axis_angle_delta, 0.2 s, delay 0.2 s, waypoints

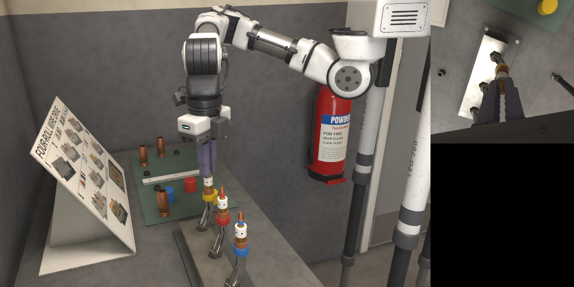R 589 237 179, 0 0 -100, -56 -83 0, 8. Base. Camera 534 868 494, 5 -92 -38, -100 -5 -3

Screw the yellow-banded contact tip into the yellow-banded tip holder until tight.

position: -0.1 0.0 0.1; rotation: -0.01 0.00 -1.00 39.7; gripper: 1.6
base: 0.0 0.0 0.0
